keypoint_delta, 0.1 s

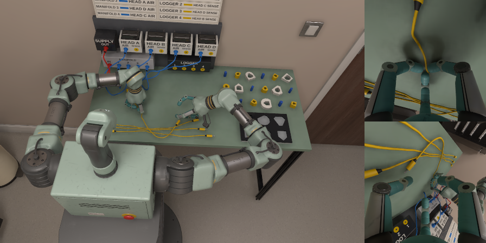R 49 1092 741, -76 64 11, -64 -77 10, 59, tips 0 -38 147, 32 19 146, -32 19 146. L -164 1175 811, 0 100 -1, 52 1 85, 10, tips 0 14 132, 11 -6 132, -11 -6 132. Base. Camera 2035, 4 85 53, 100 -5 0

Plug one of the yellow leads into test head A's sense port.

R500500500503503500497497500t500500500i500500500m500500500 L500500500508500512493500488t500506501i506496501m494496501 B500500500
